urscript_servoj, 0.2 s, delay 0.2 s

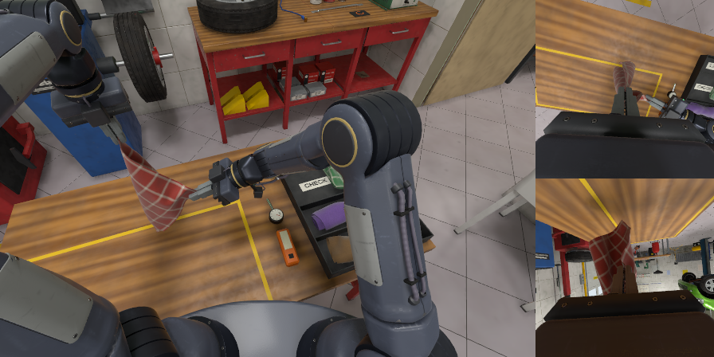R joints -36 53 -14 97 80 54 48, 417 193 211, -14 89 -44, -99 -15 2, 2. L joints -45 12 -54 83 -11 80 18, 446 322 387, 11 4 -99, 44 -90 1, 2. Torso joints 569. Base. Head 0 52. Camera 48 1 756, 61 0 -79, 0 -100 0
servoj([-0.6313, 0.9233, -0.2466, 1.6873, 1.4031, 0.9367, 0.8354]) # right
rq_move(250) # right
servoj([-0.7771, 0.2141, -0.9426, 1.4481, -0.1986, 1.3980, 0.3197]) # left
rq_move(251) # left
set_torso([0.569])
set_base([0.000, 0.000, 0.0000])
set_head([0.0015, 0.9092])

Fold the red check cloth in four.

servoj([-0.7565, 0.7984, -0.3261, 1.7721, 1.3497, 0.7760, 1.0259]) # right
rq_move(254) # right
servoj([-0.6450, 0.3356, -0.9483, 1.3371, -0.0636, 1.4636, 0.3455]) # left
rq_move(255) # left
set_base([0.000, 0.000, 0.0001])
